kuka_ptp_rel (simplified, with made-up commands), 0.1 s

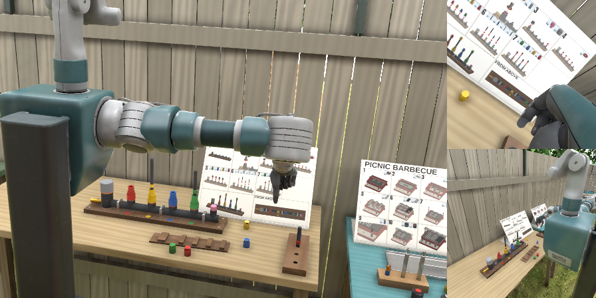R joints 54 96 -74 104 78 -33 16, 459 -465 177, 1 0 -100, 100 0 1, 16, tips 15 25 125, 15 68 125, 7 44 74, -10 40 66, -21 39 60. Torso joints 822. Base. Camera -869 -568 745, 93 20 -30, 22 -97 5

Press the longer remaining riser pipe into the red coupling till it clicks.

PTP_REL {A1 -0.62, A2 0.38, A3 -0.70, A4 -2.66, A5 4.86, A6 1.48, A7 -5.73}
GRIP(15.8)
SET_torso({t1 0.9})
